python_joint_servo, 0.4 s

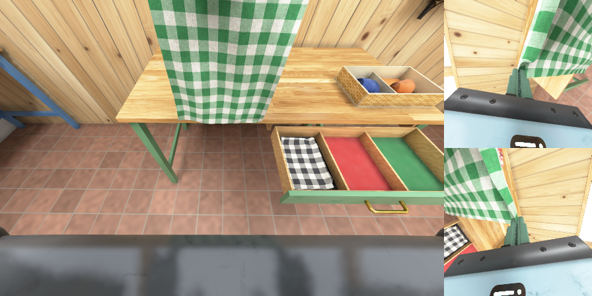R joints 154 33 -79 94 -112 88 -31, 606 -164 1298, 86 0 -50, 50 0 86, 2. L joints 148 27 -70 92 -119 94 -32, 609 130 1297, 86 -1 -50, -50 0 -86, 2. Torso joints 358. Base. Head 0 55. Camera 203 0 1248, 57 0 -82, 0 -100 0
right.servo_j([2.695, 0.584, -1.382, 1.639, -1.949, 1.530, -0.544])
right.gripper.move(0.002)
left.servo_j([2.575, 0.475, -1.220, 1.600, -2.070, 1.637, -0.554])
left.gripper.move(0.002)
torso.move(0.358)
base.move(0.000, 0.000, 0.000)
head.move(0.001, 0.960)

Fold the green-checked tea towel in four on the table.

right.servo_j([2.622, 0.572, -1.390, 1.643, -1.869, 1.568, -0.531])
right.gripper.move(0.000)
left.servo_j([2.503, 0.493, -1.228, 1.610, -1.988, 1.681, -0.545])
left.gripper.move(0.000)
